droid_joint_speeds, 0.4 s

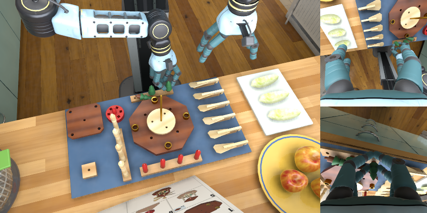R joints 82 13 -101 107 -113 76 163, 383 51 46, 19 9 -98, -42 91 0, 0, tips 18 -6 130, 19 6 130, -19 15 131, -19 -15 131. L joints 103 51 -85 105 -78 102 -34, 451 201 258, 0 0 -100, 0 -100 0, 112, tips 19 66 131, 19 -66 131, -19 -66 131, -19 66 131. Torso joints 787. Base. Camera 886 -4 738, -51 4 -86, 8 100 0

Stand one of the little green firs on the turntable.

[0.05, 0.01, 0.06, 0.03, 0.07, 0.06, -0.01, 1.00, 0.000, 0.000, 0.000, 0.000, 0.000, 0.000, 0.000, 0.000, 0.000, 0.000, 0.000, 0.000, 0.00, 0.00, 0.00, 0.00, 0.00, 0.00, 0.00, 0.00, 0.000, 0.000, 0.000, 0.000, 0.000, 0.000, 0.000, 0.000, 0.000, 0.000, 0.000, 0.000, 0.000, 0.000, 0.000, 0.000]
